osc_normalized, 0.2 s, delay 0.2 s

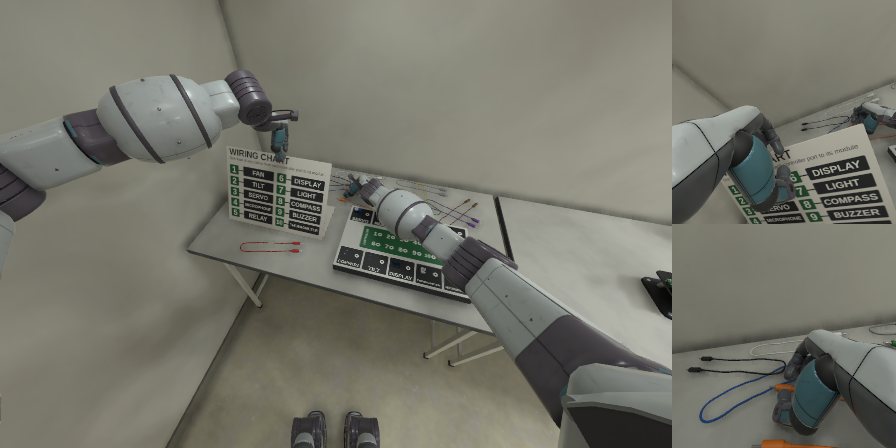R 944 -60 1, 33 56 -76, 86 -51 -1, 9, tips 25 38 134, 26 79 136, 9 54 93. L 781 175 307, 0 0 -100, -100 0 0, 9, tips 24 -37 133, 26 -80 135, 8 -54 93. Base. Head 0 51. Camera 133 0 740, 63 0 -78, 0 -100 0

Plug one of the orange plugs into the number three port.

[-0.048, 0.027, -0.004, 0.000, 0.000, 0.000, 0.78, 0.000, 0.000, 0.000, 0.000, 0.000, 0.000, 0.000, 0.000, 0.000, 0.000, 0.000, 0.000, 0.000, 0.000, 0.000, 0.84, 0.000, 0.000, 0.000, 0.000, 0.000, 0.000, 0.000, 0.000, 0.000, 0.000, 0.000, 0.000, 0.000, 0.000]
